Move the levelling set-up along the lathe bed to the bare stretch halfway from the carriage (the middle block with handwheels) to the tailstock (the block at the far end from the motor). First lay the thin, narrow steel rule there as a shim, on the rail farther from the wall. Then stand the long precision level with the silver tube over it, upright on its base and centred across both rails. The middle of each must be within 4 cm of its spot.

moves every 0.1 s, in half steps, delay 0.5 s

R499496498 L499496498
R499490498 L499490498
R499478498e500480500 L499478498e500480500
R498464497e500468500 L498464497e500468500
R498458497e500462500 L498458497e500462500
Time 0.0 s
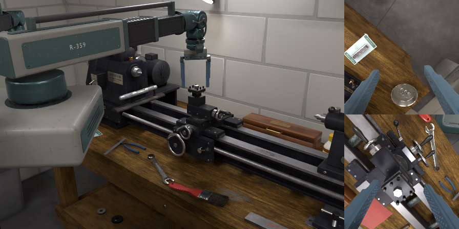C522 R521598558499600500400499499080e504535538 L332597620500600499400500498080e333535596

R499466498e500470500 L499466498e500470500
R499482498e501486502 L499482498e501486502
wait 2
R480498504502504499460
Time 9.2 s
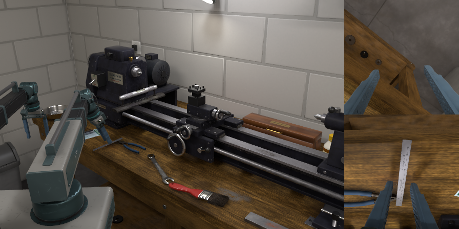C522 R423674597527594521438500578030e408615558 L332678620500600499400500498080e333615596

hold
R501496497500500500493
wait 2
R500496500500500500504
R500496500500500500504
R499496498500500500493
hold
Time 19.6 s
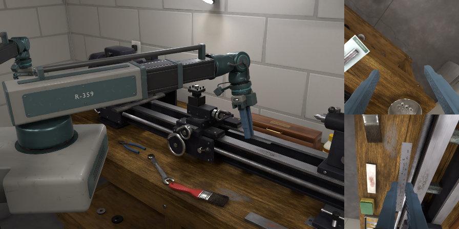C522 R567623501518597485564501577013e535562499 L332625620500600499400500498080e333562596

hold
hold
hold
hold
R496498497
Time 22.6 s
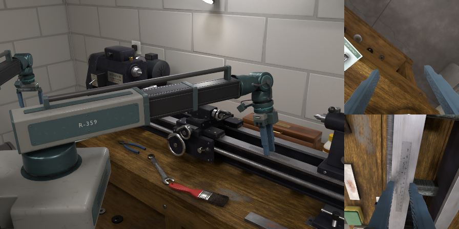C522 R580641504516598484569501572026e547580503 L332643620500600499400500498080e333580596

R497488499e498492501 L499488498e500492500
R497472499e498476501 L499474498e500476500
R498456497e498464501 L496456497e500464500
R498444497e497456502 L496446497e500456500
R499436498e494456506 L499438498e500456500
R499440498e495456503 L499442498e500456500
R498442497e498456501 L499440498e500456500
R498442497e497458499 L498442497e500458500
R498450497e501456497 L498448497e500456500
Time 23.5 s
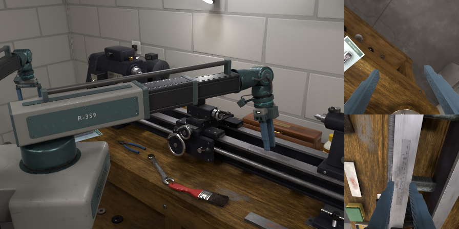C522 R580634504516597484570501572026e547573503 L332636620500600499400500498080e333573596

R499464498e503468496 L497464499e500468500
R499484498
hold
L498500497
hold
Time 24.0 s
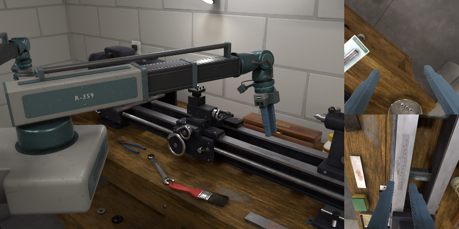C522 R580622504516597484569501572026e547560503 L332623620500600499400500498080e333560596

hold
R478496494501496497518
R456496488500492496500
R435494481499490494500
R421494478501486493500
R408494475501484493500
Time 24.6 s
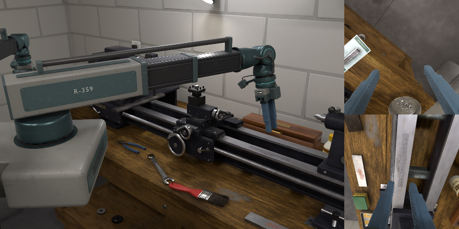C522 R580620504515598484569501572026e547559503 L332621620500600499400500498080e333559596

R401492475500482491500
R400492480500482491500
R401492487500482491500
R403492503500478491500
R408490524500474488500
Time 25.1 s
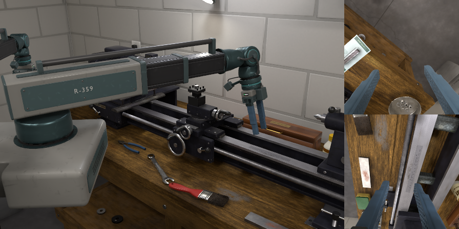C522 R565619500521597486562497578044e526559496 L332621620500600499400500498080e333559596

R422488553502474487500
R434488575505474488500
R444490588506474490500
R449488590506474490500
R450488592506474490500
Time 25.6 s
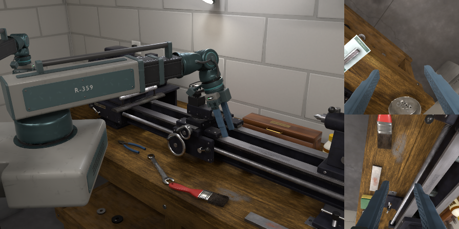C522 R538618499532594491546493589044e494559491 L332621620500600499400500498080e333559596

R450488592506476490500
R450486592506476490500
R449486590506476490500
R447486589506476490500
R447486589507476492500
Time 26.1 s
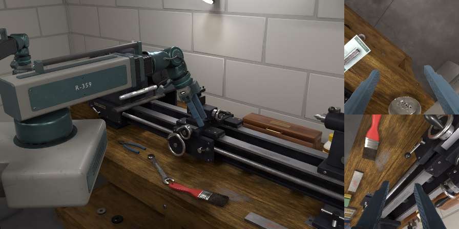C522 R522615521544590504521486597044e476559501 L332621620500600499400500498080e333559596

R445486590507478492500
R444486588507478492500
R442486589508478493500
R441486588509478495500
R441486588509478495500
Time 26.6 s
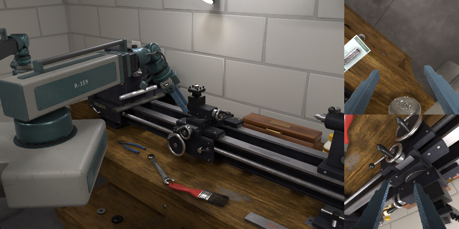C522 R508612547550585518498481598044e462559515 L332621620500600499400500498080e333559596

R439486587509480495500
R438484585509480495500
R437484583509480495500
R437484583509480495500
R435482584509478495500
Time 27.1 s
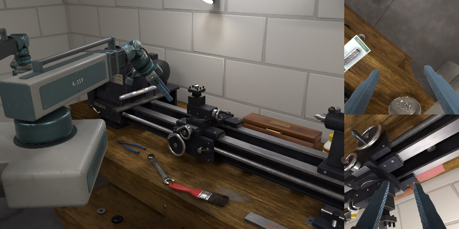C522 R493609572550580533477476594044e451559528 L332622620500600499400500498080e333559596

R433482581509478495500
R432482579509480495500
R432482579509480495500
R432482579510480497500
R434484571508482498500
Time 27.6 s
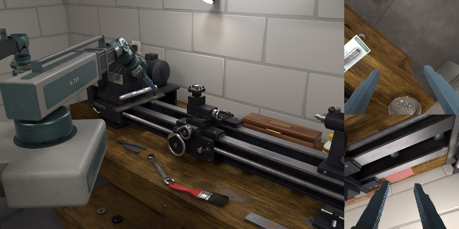C522 R476606596546575548459471586044e440559542 L332622620500600499400500498080e333559596

R440484561507484496500
R453486547505486497500
R467488532503490498500
R483492514
hold
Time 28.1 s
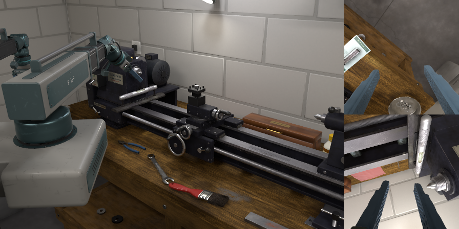C522 R457602618539568561442467574044e429559555 L332622620500600499400500498080e333559596

hold
hold
hold
hold
R501494497502500499500
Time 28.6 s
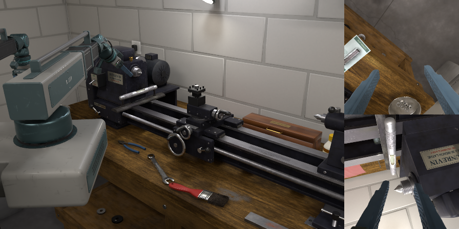C522 R448600628535566567435466568044e424559560 L332622620500600499400500498080e333559596

hold
R500496496
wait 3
R501504497e501508502 L501504497e501508502
R501520497e501524502 L501520497e501524502
R500536500e502538503 L500536500e501538502
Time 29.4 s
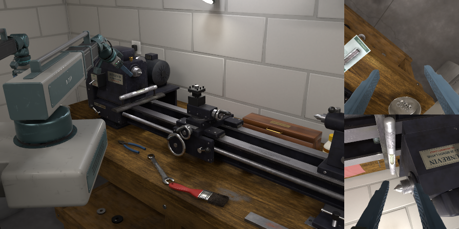C522 R448600628535565567435466568044e424559560 L332622620500600499400500498080e333559596

R500548500e503544505 L500548500e499544503
R499554498e504544507 L499554498e500544500
R501552497e503544505 L501552497e500544500
R501548497e502544503 L501552497e500544500
R501544497e500544500 L499550498e500544500
R499534498e498544497 L499540498e498544501
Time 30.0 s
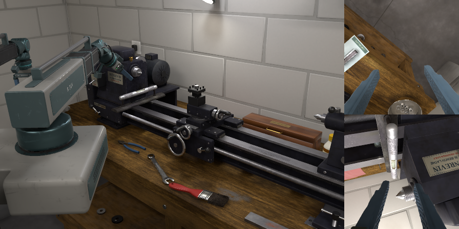C522 R448607628535565567435466568044e424566560 L332629620500600499400500498080e333566596

R499518498e498528497 L499524498e501528502
hold
hold
hold
hold
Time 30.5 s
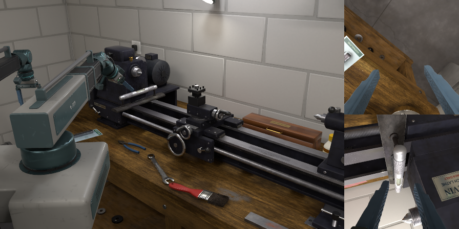C522 R448620628535565567435466568044e424578560 L332641620500600499400500498080e333578596

R505502504497498504500
R509508511494496506500
R515514519490494508500
R518518524490494510500
R521520529489492513500
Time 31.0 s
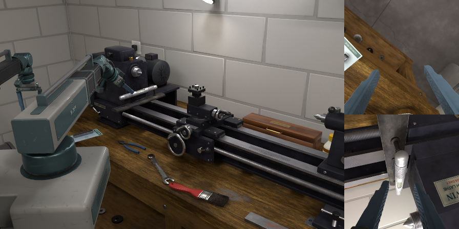C522 R448621628536565567435466568044e424579560 L332642620500600499400500498080e333579596

R522522531487492514500
R521522529484492513500
R520518523486492512500
R514512517490494510500
R510506510492496507500
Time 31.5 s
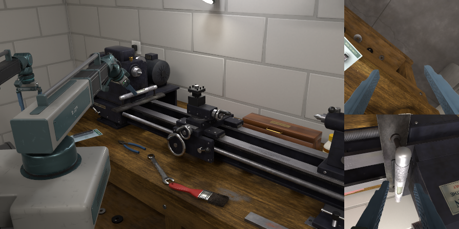C522 R452625634526573563434465567044e432579568 L332642620500600499400500498080e333579596

R503500505
R501496502498498501500
hold
hold
R501496497500500500460
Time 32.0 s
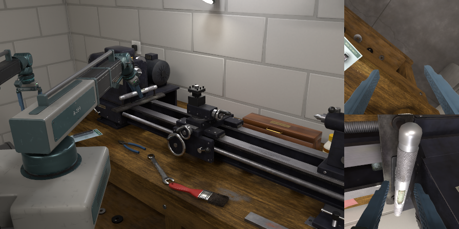C522 R457631640515581557433466566044e442579579 L332642620500600499400500498080e333579596

R501494497500500500460
R499494498500500500460
R499494498
R499496498500500500460
hold
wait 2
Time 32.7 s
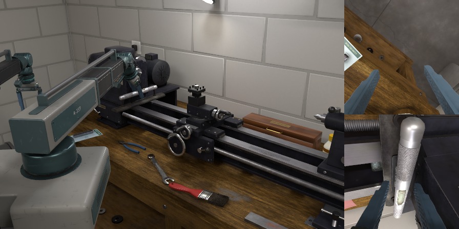C522 R457631641514581556433466566040e443579580 L332642620500600499400500498080e333579596

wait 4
R501492497 L501492497
R501484497e501488502 L501484497e501488502
R499476498e501482502 L501478497e501482502
R498476497e500486500 L498480497e499486503
L498488497
R499486494
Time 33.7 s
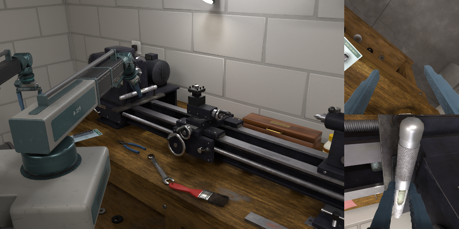C522 R457631641514582556433466566022e443579580 L332642620500600499400500498080e333579596

hold
hold
R508486486
R517486477
R526488469
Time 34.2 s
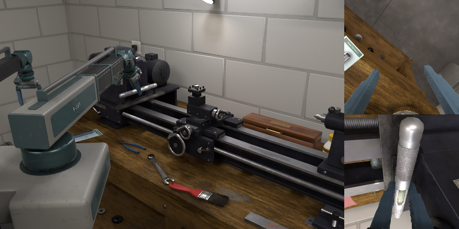C522 R457628641513582556433466566022e443577580 L332640620500600499400500498080e333577596

R532490466
R534490463
R532490464
R525490470
R518490479
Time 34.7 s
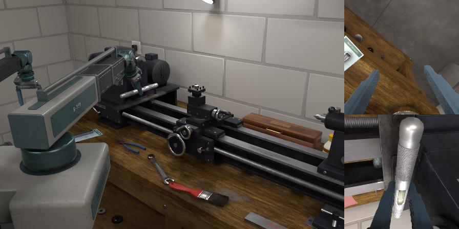C522 R460628638514581557433465566022e446577576 L332640620500600499400500498080e333577596

R509490488
hold
hold
R497488495
R497484495e499494498 L498488497e499494503
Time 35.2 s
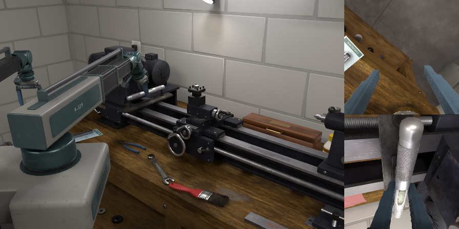C522 R468628630513581557433466566022e453577569 L332640620500600499400500498080e333577596

R497474495e499484498 L498478497e499484503
R498462497e499474498 L499468498e499474503
R500452496e499464498 L499458498e502464503
R500442496e498458497 L499448498e501458502
R499434494e498456492 L500440496e501456502
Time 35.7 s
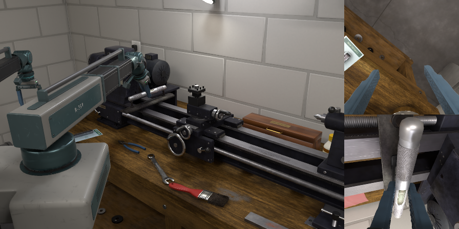C522 R469628630514581556433466566022e453576569 L332640620500600499400500498080e333576596

R498434497e495456491 L500438496e501456502
R498436497e497456495 L498438497e499456503
R498440497e499456498 L499440498e499456503
R498438497e498456497 L499438498e499456503
R498438497e499456498 L498438497e499456503
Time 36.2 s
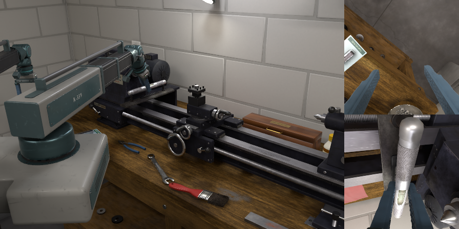C522 R469618629514581557433465566022e453566568 L332630620500600499400500498080e333566596

R499440494e499456498 L498438497e499456503
R499438494e498456497 L498438497e499456503
R498438497e499456498 L499438498e499456503
R498438497e497456499 L499438498e499456503
R498440497e497456499 L498440497e499456503
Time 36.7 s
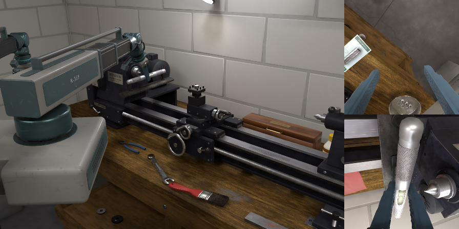C522 R469605630514580558433465565022e453553568 L332618620500600499400500498080e333553596

R498440497e499456498 L498438497e501456502
R497438495e499456498 L498438497e501456502
R499440494e499456498 L498440497e501456502
R500446496e499456503 L498444497e501456502
R498456497e501460506 L498456497e499460503
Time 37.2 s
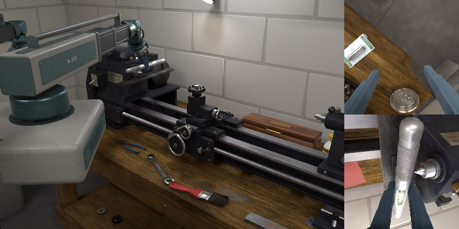C522 R469593629514580558433465565022e453541568 L332605621500600499400500498080e333541596

R498468497e500476509 L499472498e499476503
R498482497502500499500
hold
L500498496
hold
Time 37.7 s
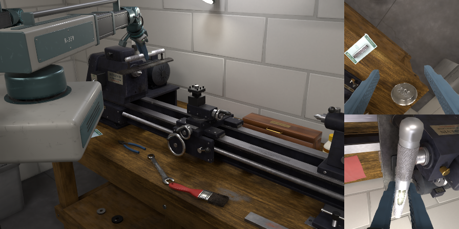C522 R469581629514581557433465566022e453529569 L332593620500600499400500498080e333529596

hold
R508490486
R519490476
R532490464
R541492454
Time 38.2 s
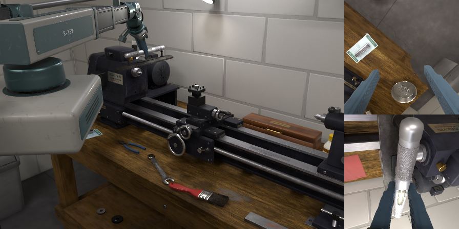C522 R469579630514581556433466566022e453528569 L332591620500600499400500498080e333528595

R551492444
R559492437
R567492431
R574492427499502498500
R575492426
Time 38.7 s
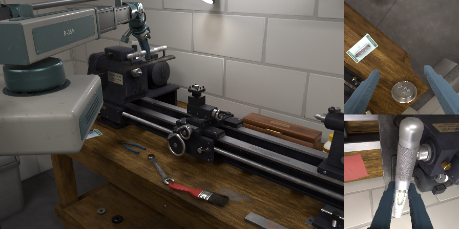C522 R474579624514581557433465565022e458528563 L332591620500600499400500498080e333528595

R573492425
R573492425
R573492425
R573492425
R571492426
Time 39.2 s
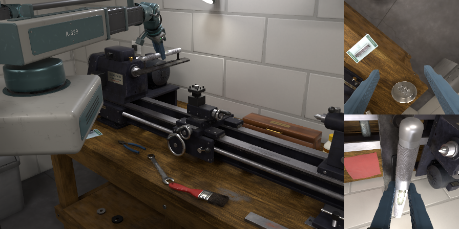C522 R492579607514581557433466566022e473528547 L332591620500600499400500498080e333528596

R573492425
R573492425
R573492425
R571492426500500500500
R573492425
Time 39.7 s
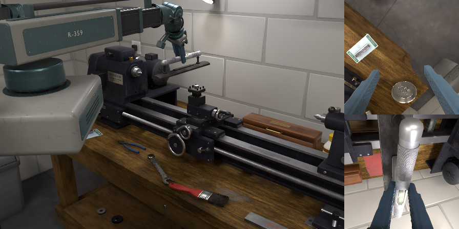C522 R513579588514581557433466566022e490528530 L332591620500600499400500498080e333528596

R573492425
R573492425
R571492426
R571492426
R571492426
